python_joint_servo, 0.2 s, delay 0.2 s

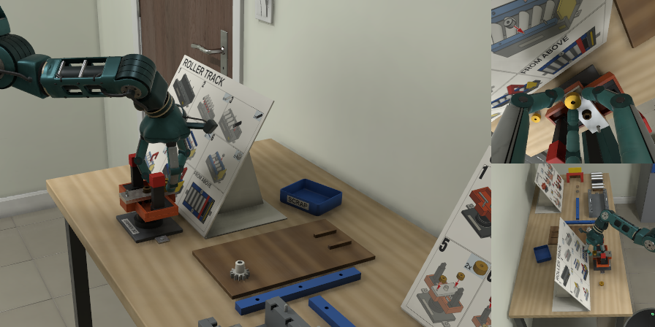R joints 69 22 73 37 -81 111, 308 -398 93, 0 0 -100, -100 1 0, 32, tips 0 -25 152, 21 12 153, -21 12 152. Torso joints 840. Base. Camera -606 -1254 646, 75 54 -38, 59 -81 1
arm.servo_j([1.196, 0.393, 1.281, 0.652, -1.411, 1.934])
arm.gripper.move(0.032)
arm.move_thumb(0.000, -0.025, 0.152)
arm.move_index(0.021, 0.012, 0.153)
arm.move_middle(-0.021, 0.012, 0.152)
torso.move(0.840)
base.move(0.000, 0.000, 0.000)

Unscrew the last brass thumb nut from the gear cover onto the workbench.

arm.servo_j([1.196, 0.393, 1.280, 0.652, -1.412, 1.932])
arm.gripper.move(0.024)
arm.move_thumb(0.000, -0.020, 0.152)
arm.move_index(0.016, 0.009, 0.153)
arm.move_middle(-0.017, 0.010, 0.152)
